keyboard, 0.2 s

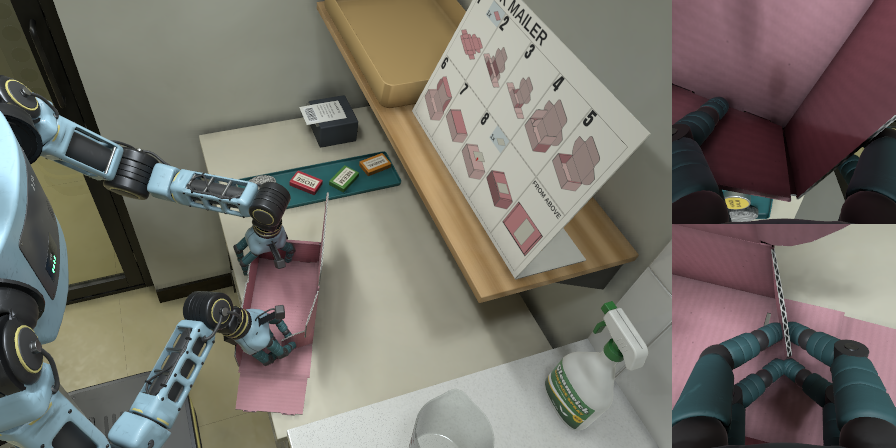R -49 1076 543, 59 80 11, 19 0 -98, 0, tips 18 -7 129, 19 7 130, -19 5 129, -19 -5 129. L -107 1071 757, -11 99 11, -91 -6 -42, 83, tips 18 45 132, 19 -54 131, -19 -42 132, -19 46 131. Base. Camera 1906, 4 78 63, 100 -6 0

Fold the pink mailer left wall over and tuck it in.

R> thumb 0 -3 1 index -1 3 2 middle 0 3 3 ring 0 -4 3 L> d4 r1 w3 k1 e4 l2 index 0 3 0 middle 0 -2 -1
